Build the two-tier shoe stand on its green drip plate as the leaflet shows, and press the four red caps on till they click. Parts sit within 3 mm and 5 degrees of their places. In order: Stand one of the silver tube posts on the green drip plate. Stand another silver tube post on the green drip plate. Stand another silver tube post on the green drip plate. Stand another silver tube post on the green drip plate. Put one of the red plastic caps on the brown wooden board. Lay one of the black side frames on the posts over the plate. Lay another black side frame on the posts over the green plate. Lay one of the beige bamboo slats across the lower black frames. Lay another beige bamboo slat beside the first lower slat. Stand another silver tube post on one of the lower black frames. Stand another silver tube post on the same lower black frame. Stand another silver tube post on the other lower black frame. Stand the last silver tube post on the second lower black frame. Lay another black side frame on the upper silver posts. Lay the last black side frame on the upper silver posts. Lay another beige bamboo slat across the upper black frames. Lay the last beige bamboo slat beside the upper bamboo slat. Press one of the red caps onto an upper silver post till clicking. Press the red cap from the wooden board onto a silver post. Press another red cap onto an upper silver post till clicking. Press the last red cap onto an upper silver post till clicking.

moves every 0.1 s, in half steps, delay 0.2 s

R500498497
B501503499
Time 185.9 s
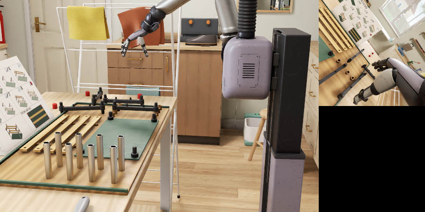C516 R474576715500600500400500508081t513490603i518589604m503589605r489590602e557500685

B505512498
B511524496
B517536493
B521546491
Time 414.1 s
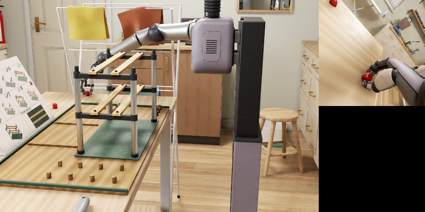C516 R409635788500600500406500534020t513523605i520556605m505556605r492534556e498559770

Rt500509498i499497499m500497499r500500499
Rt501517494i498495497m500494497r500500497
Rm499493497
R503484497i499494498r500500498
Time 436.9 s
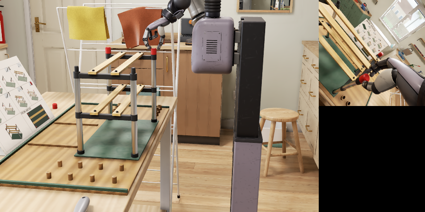C516 R495559668495600495400496507023t512521604i521558605m506556605r491536547e523491739

Rr501499504
R499494499r500499504
Rr500499504
hold
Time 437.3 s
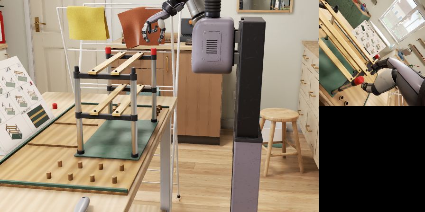C516 R495554668496600495400496507031t512518604i520562605m506561605r492534553e524491742

hold
B500500503
B498499510
B497497522
B495495535
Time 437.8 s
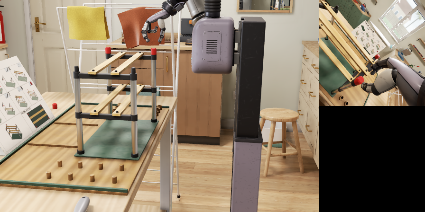C516 R495554668496600495400496507031t512517604i520562605m506561605r492534556e524490742

B493494546
B492493556
B491492565
B490490572
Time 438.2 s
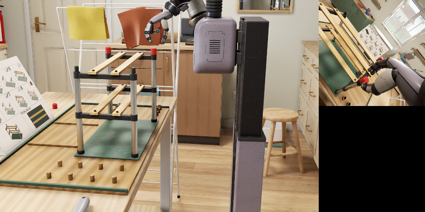C516 R499554663496600494400496498031t512517604i520562605m506561605r492534556e521490739

B489490577
B489489581
B488489583
B488489583
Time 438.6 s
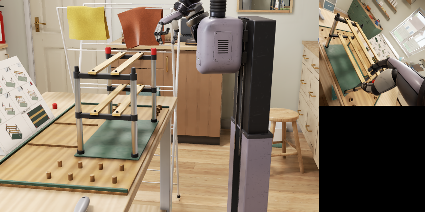C516 R509554654497600494402496479031t512517604i520562605m506561605r492534556e516490733

B489489581
B490490577
B490491572
B491492564
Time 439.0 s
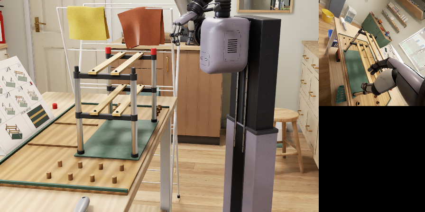C516 R523554645499600493410496457031t512517604i520562605m506561605r492534556e511490724

B492493555
B493494544
B495496533
B497497522
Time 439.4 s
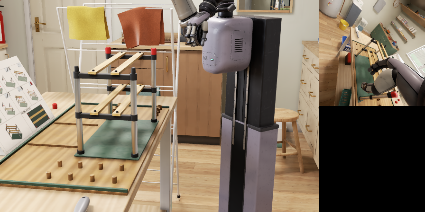C516 R536554641500600493420496441031t512517604i520562605m506561605r492534556e509490716

B499499511
B499498508
B498497515
B497494527
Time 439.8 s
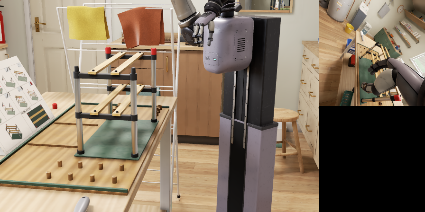C516 R541554641501600493424496435031t512517604i520562605m506561605r492534556e509490713

R501500501 B496492540
B495490551
B494488560
B494486568
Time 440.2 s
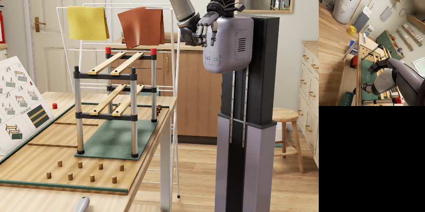C516 R545554640501600493429496430031t512517604i520562605m506561605r492534556e508490711

B493485575
B493484580
B492484582
B493483583
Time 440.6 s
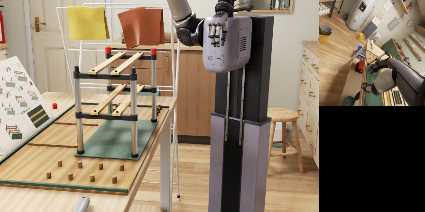C516 R555554641502600493443496418031t512517604i520562605m506561605r492534556e506490704

B493484582
B493484579
B493485575
B493486568
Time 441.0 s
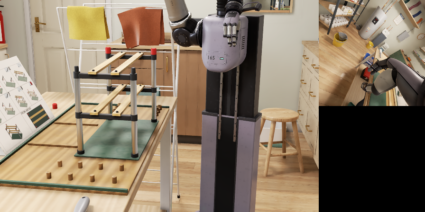C516 R569554645504600494464496407031t512517604i520562605m506561605r492534556e506490694

B494488560
B495490551
B497492540
B498495528
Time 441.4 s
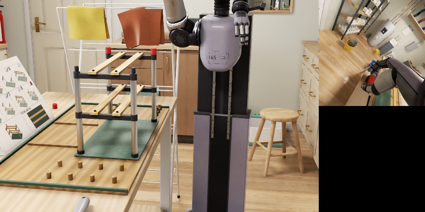C516 R579554650505600495483496402031t512517604i520562605m506561605r492534556e508490687

B498497516
hold
hold
hold
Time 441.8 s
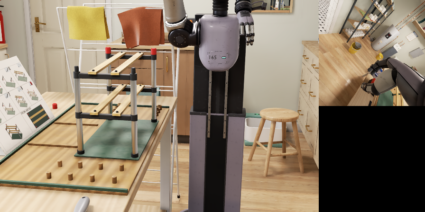C516 R583554653505600496492496400031t512517604i520562605m506561605r492534556e509490683

hold
R471500494500504500500
R438502489500508500500
R399502481499512501500e411522518
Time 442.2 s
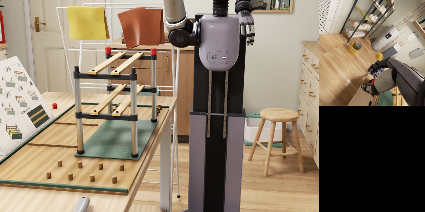C516 R583554653505600496492496400031t512517604i520562605m506561605r492534556e509490683

R376502477500516503500e393532525
R364502475500518503500e384544533
R364502475500518503500e383554541
R364504475500518503500e386564547
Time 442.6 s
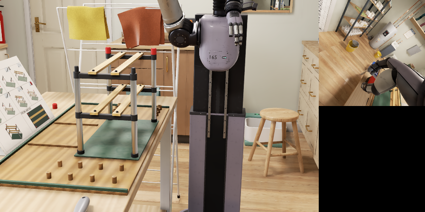C516 R566554650505600495485496401031t512517604i520562605m506561605r492534556e492495687

R364504475498518504500e391572550
R362504477498518504500e400582553
R364502475498518504500
R364502475500518503500
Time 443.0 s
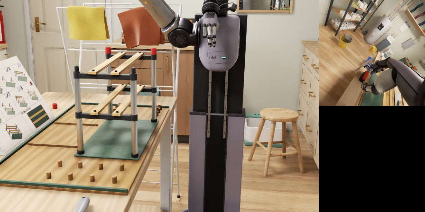C516 R546555647504600494476495403031t512517604i520562605m506561605r492534556e477504693

R364502475500518503500
R364502475498518504500
R362502474500518506500
R362502474500518506500
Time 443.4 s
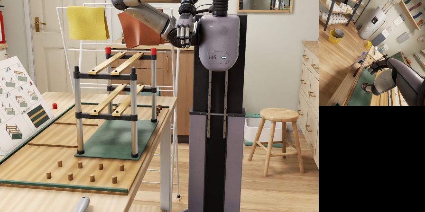C516 R522555643502600494466495406031t512517604i520562605m506561605r492534556e462519703

R362500474498518504500
R362500474498518504500
R362500474498520504500
R362502474498520504500
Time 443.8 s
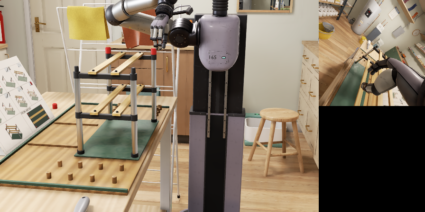C516 R499556639500600493457494410032t512517604i520562605m506561605r492534556e455535712

R361502475498520504500
R361502484500520503500
R360500498500522506500
R367500523500524506500
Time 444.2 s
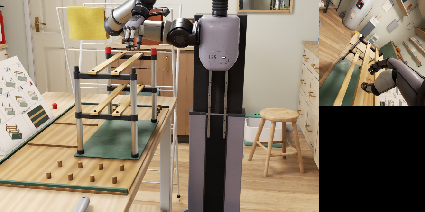C516 R476557634498600493448493415032t512517604i520562605m506561605r492534556e454546717

R376502551500526506500e504556534
R389502577498528504500e509564546
R399502594498530504500
R406502605498532504500
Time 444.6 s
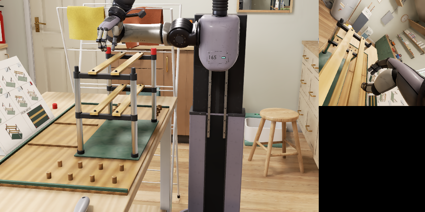C516 R453557637495600493437492422032t512517604i520562605m506561605r492534556e454554721

R411502608500532506500e520554552
R411504608500530506500e523550549
R411510608500530506500
R413518606498530504500
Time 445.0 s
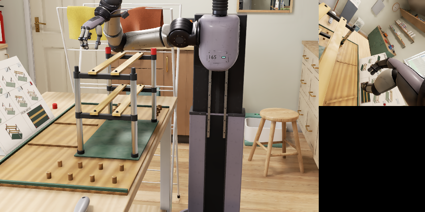C516 R436558653493599493425490435032t512517604i520562605m506561605r492534556e456565730

R413528604500530503500
R416536601501528504500
R417544599501528504500
R417550599501528504500
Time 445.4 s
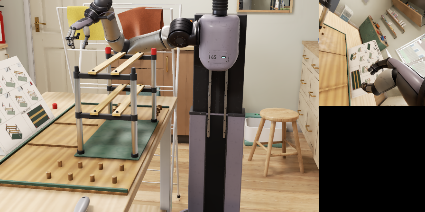C516 R418562674489599494414488450032t512517604i520562605m506561605r492534556e462575739

R417552599498528504500
R417552599498528504500e527532524
R419552598500528506500e525528518
R419552598501528504500e519522512
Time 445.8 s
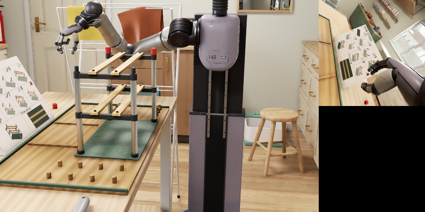C516 R404570691486599496407486465032t512517604i520562605m506561605r492534556e468581744

R419552595501528504500
R421558594500526503500
R424566591498526504500
R428578587498524504500
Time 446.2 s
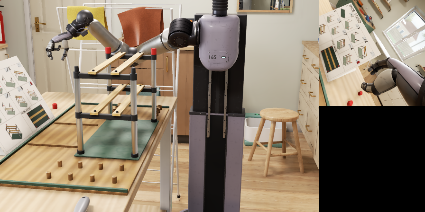C516 R392578706484599498404484478032t512517604i520562605m506561605r492534556e470584746

R434588579501524504500
R440598571501520504500e508502512
R443606565500518503500e505490517
R446610563498518504500e499488511
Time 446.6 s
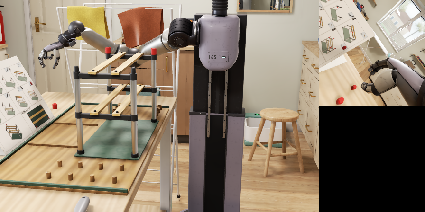C516 R379591721483598499402483492032t512517604i520562605m506561605r492534556e472585748

R448612561498518504500e490480504
R451610559500518503500
R454606553500516503500
R469590537500512503500
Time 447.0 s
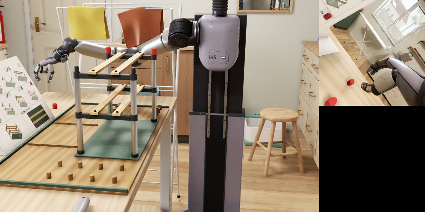C516 R369609732482598501402481503032t512517604i520562605m506561605r492534556e472583750

R482570519
R494542505
hold
hold
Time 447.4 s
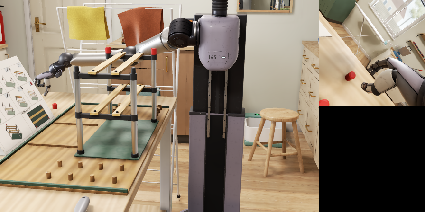C516 R363627741481598503402481511032t512517604i520562605m506561605r492534556e468583745

hold
hold
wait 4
R502496496
hold
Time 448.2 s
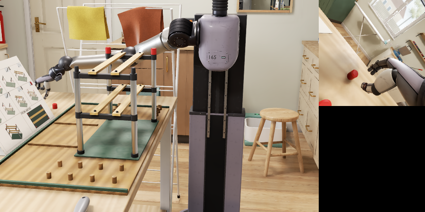C516 R362628741480598503403480511032t512517604i520562605m506561605r492534556e468583744

hold
R503498497
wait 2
R502490479500498500500
R500484462500496500500
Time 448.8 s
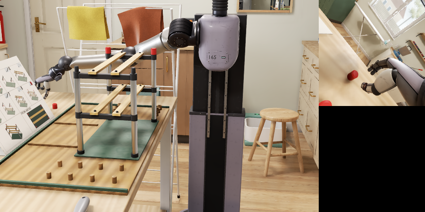C516 R362628740480598503403480511032t512517604i520562605m506561605r492534556e468583744

R499492455500494500500
R500508462
hold
R502508490
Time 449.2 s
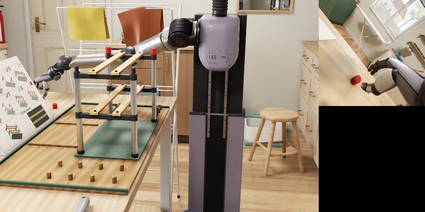C516 R362627735480598502402480509032t512517604i520562605m506561605r492534556e468582744

hold
hold
hold
hold
hold
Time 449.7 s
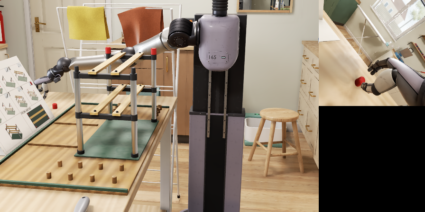C516 R362629733480598502402480508032t512517604i520562605m506561605r492534556e467583742

R501512499
R501526499
R503536497501498501500
R503534497e495498491
R503524497e495494494
R501510499
